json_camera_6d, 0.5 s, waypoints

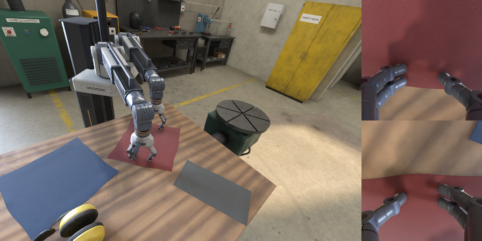R -173 165 734, -15 79 59, -98 -20 1, 48, tips 0 -33 146, 12 32 146, -12 32 147. L -146 24 928, -13 80 59, -98 -18 3, 48, tips 0 34 145, 12 -32 146, -12 -32 146. Camera 609, 14 -79 -60
{"right": {"position": [-0.173, 0.165, 0.734], "rotation": [-0.123, 0.582, -0.804, -0.980, -0.198, 0.007], "gripper": 0.048, "thumb": [0.000, -0.033, 0.146], "index": [0.012, 0.032, 0.146], "middle": [-0.012, 0.032, 0.147]}, "left": {"position": [-0.146, 0.024, 0.928], "rotation": [-0.132, 0.577, -0.806, -0.983, -0.182, 0.030], "gripper": 0.048, "thumb": [0.000, 0.034, 0.145], "index": [0.012, -0.032, 0.146], "middle": [-0.012, -0.032, 0.146]}}

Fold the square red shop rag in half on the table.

{"right": {"position": [-0.173, 0.168, 0.736], "rotation": [-0.123, 0.583, -0.803, -0.980, -0.198, 0.007], "gripper": 0.033, "thumb": [0.000, -0.025, 0.146], "index": [0.012, 0.024, 0.146], "middle": [-0.012, 0.023, 0.147]}, "left": {"position": [-0.146, 0.027, 0.930], "rotation": [-0.132, 0.580, -0.804, -0.983, -0.180, 0.032], "gripper": 0.035, "thumb": [0.000, 0.027, 0.145], "index": [0.012, -0.023, 0.146], "middle": [-0.012, -0.024, 0.146]}}
